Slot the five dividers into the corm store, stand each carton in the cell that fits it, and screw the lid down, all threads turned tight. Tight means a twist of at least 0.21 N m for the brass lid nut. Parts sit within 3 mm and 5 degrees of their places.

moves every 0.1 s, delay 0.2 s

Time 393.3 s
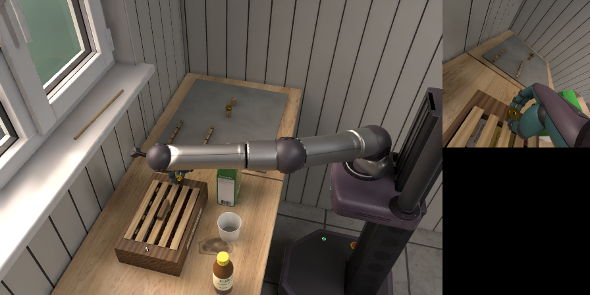C544 R462738463500600501534499594020t515528624i525563626m506563626r490542556l478542551e544683434

R503495501500456500500t500484500i501519499m500517499r500498503l501498502e538465463
R503496501500444500500t500488500i499516499m500518498r500499506l500499503
R503497501501435501500i500511499m500511499r500499505l501498506
R502498501501431501500t500498500i499502500m500502500l500499504
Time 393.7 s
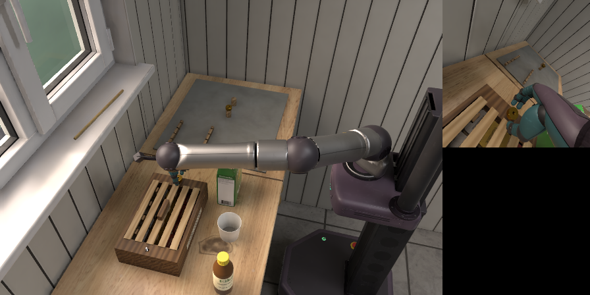C544 R462737463500600499509501600034t515522624i524570626m506570626r490541556l478542551e551676427

R502498501501430501500r500500502
R501498500500431501500r500500502l500500502
R501497501500436501500i500499500r500500502
R501497501500442501500r500500502
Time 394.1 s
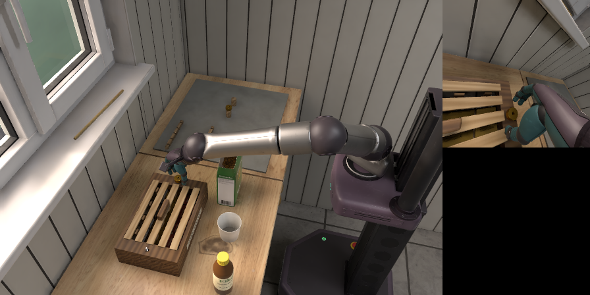C544 R462736463501600499431501572053t515513624i524581625m506581625r490540562l478540557e564658425

R501496501500448502500r500500502l500500501
R500496501500452502500r500500502l500500501
R500496502500454502500
R500496502500452502500
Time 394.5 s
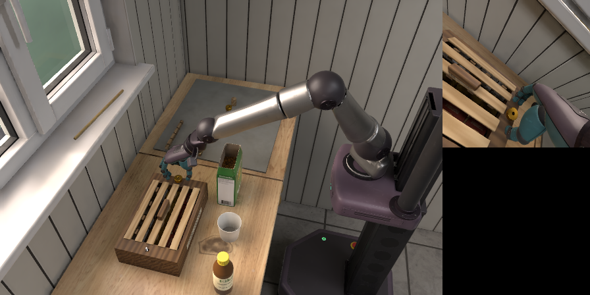C544 R462737463502600500402502521052t515513624i524580625m506581625r490540564l478540558e566641450

R501497502499446501500
R502498503499439501500
R502499504498434501500e475541567
R502500504498431501500
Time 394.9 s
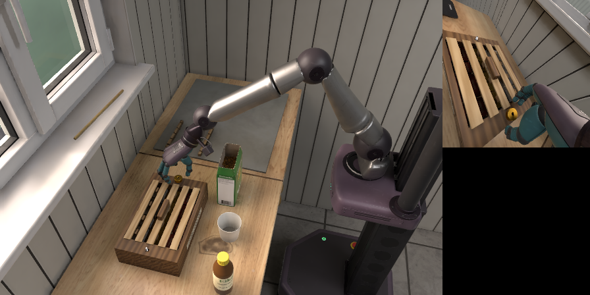C544 R462736463501600501409502459052t515513624i524580625m506581625r490540566l478540559e563641478

R502501502498431501500t500505500i500498500m500498500
R503503501498433500500i500495500m500495500
R502504501499441500500
R502504500499451500500t500504500i500495500m500495500
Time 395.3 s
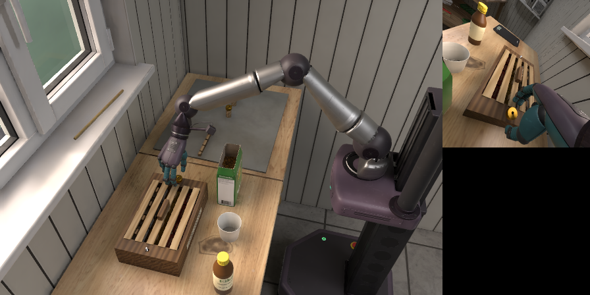C544 R462736464500600501455501411051t515514624i524580625m506580625r490540566l478540559e554655496

R501503499499468500500i500495500m500495500
Rt500503500i500495500m500495500
Rt500503500i500495500m500495500
Rt500503500i500495500m500495500
